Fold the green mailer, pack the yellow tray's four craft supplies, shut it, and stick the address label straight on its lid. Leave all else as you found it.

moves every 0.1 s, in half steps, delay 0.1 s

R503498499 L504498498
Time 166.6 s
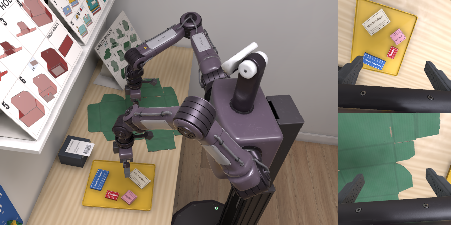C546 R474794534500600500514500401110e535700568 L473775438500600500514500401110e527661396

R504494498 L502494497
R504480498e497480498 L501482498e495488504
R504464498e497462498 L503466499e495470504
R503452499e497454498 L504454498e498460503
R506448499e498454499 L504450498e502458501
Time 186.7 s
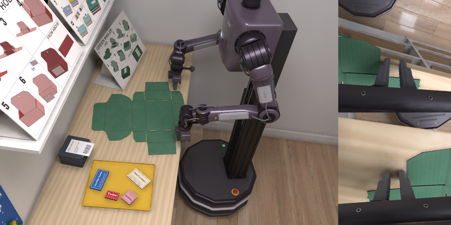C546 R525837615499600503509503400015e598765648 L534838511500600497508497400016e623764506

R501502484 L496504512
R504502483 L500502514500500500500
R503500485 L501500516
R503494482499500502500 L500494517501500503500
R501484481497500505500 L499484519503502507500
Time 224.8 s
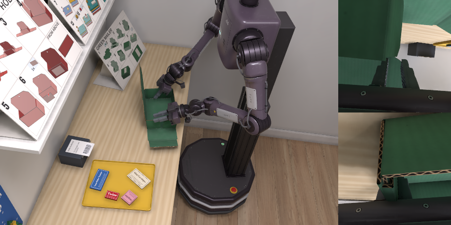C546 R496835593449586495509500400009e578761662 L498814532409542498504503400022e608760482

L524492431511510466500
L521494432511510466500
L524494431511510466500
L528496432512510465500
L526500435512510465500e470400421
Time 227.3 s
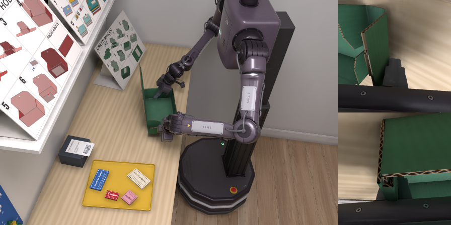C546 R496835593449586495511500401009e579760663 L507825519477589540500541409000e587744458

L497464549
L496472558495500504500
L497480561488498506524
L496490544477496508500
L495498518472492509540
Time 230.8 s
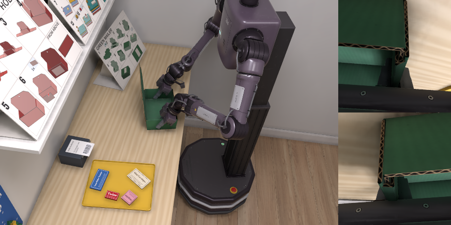C546 R496835593449586495510500401009e578761662 L501833536447585495510500401009e579754470

L502510501
hold
L502514501
L503518502
L503520502
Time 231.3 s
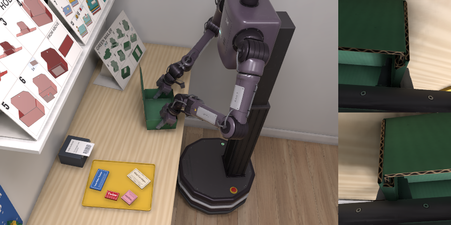C546 R496835593449586495510500401009e578761662 L501834536447585495511500401009e578754471

L503524502
L503528502500502500500
L502532501
L502532501
L502534501
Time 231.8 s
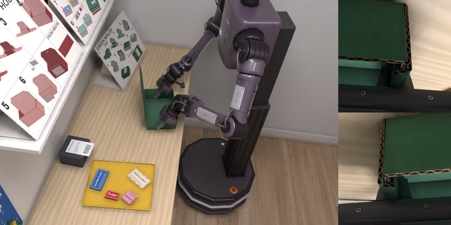C546 R496835593449586495510500401009e578761662 L501835536448585494511500401010e578755472

L502534501
L502534501
hold
hold
R498510506499500504504 L502520501499502504497
L502508501499502504497
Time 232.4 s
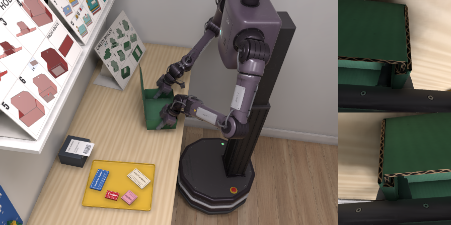C546 R496835593449586495510500401009e578761662 L501835536449586494511500401010e579755472

R498504506 L501500503499502504497
R500500507 L499494502
R500498507
R500498507501500503500 L501494503499502504497
R499492504 L502488501501500503500
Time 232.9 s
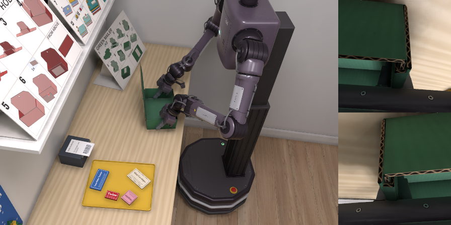C546 R496835593448585495510500400009e579760663 L501835536448585494510500401009e579755471

R495486504 L498482499
R477488501 L481488496
R464496499 L465496495
R471498499 L472500495
hold
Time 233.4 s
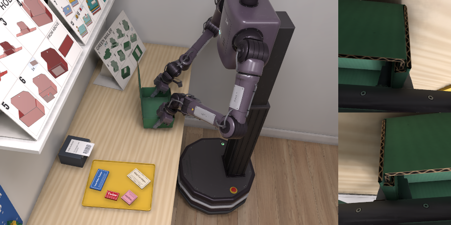C546 R491832592447585494510500401009e577761661 L496833536448585495510500401009e578755473

hold
hold
hold
B500505496
B500515490
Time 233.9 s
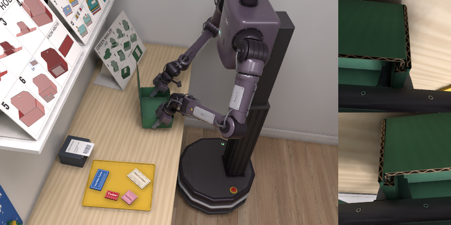C546 R491832593447585495510500400009e577761661 L496833536448585495510500400009e578755472

B499526484
B499535478
B499544472
B500551467
B500556464
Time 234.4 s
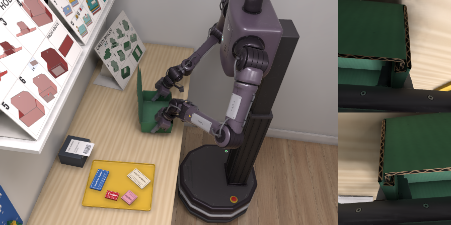C546 R495832582447585500501500400009e587761642 L495833525447585500501500400009e570755454

B500559462
B500561460
R501500503 B501561460
B501559462
B500554465
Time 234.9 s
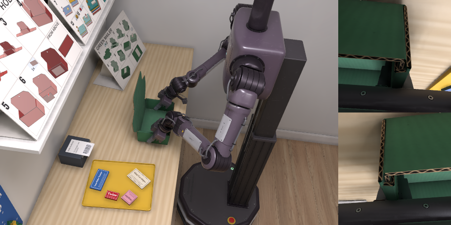C546 R499832565447585507486500401009e599761611 L490833509448585508486500401009e554755428

L500498500 B499549468
B499542472
B500533478
B500524485
B500514491
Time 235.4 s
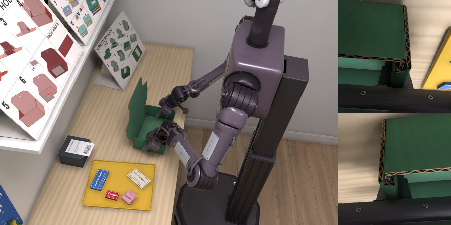C546 R500832554448585512477500403009e604761593 L486833499449585513477500403009e543755414

hold
hold
hold
hold
hold
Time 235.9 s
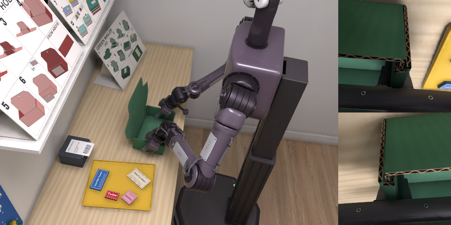C546 R500833554448585512476499403009e604761589 L485833499449585513476500403009e541755411

R501506496500500500500 L501508496
R501514498500500500523 L501516498500500500523
R502510501 L503512499
hold
hold
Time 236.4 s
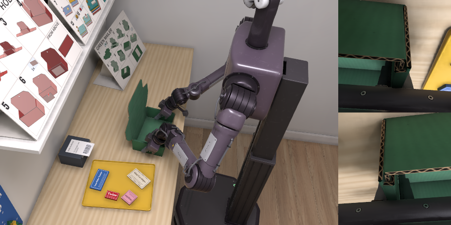C546 R500834554449585513475499403027e604761589 L485835499449585513476500403010e542756412

hold
hold
R502494501 L502496501
R502460501 L500460500
R500420500 L498418499
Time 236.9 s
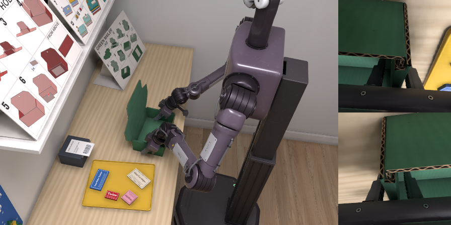C546 R500833554449585513476500403032e604761589 L486834499450585513476500403032e542756412

R501402498 L501400496
R504406501500498500504 L501406491500498500510
R510430517494490501500e540500489 L497438476504488498500
R519454535490482500508e567506459 L494468459507476493520
R526468547488478499500e566514434 L494488449508470491500
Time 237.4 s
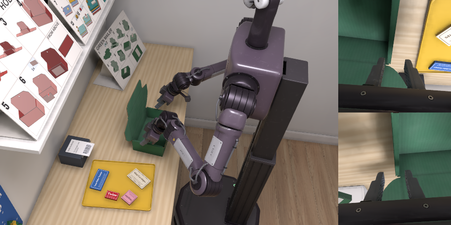C546 R502810558448585505483496402040e615760588 L484812493450586511484504401049e550755406

R528472551488478499504 L495496448510468492510
R530472552488476499500 L489500449510466492500
R529468549487474498500 L484500450510464492505
R524476536490482498500 L478502455510464490500
R511490515 L474502460510464490500
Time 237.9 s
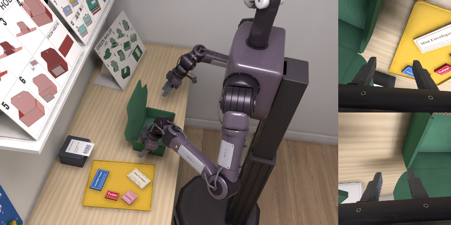C546 R509802570449585485503485401044e618764576 L480812480455589504517513402064e566761411

R503498502498498499500 L469502464511464491500
L465502466510464492500
L461502473510464492500
L456502476511466491506
L453502480510466490500
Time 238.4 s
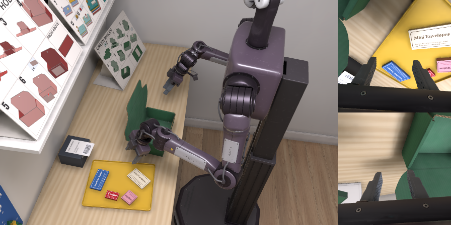C546 R509802571450585484504484401044e618764577 L471813472462593500547519414064e570766424

L450500480510464490500
L449500479511464491500
L452502481511464491506
L452502481510464492506
L452502481510464492506
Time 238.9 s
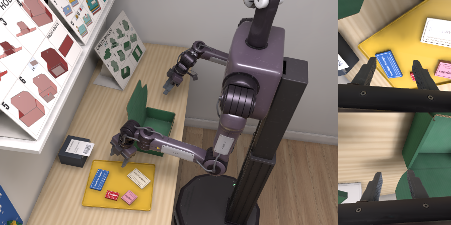C546 R509802571450585484504484401044e618764577 L458814467472596499575521437064e560769439

L452502481511466491506
L452502481511466491497
L454502482510464492500
L455502484508464491500
L468500487507474493500
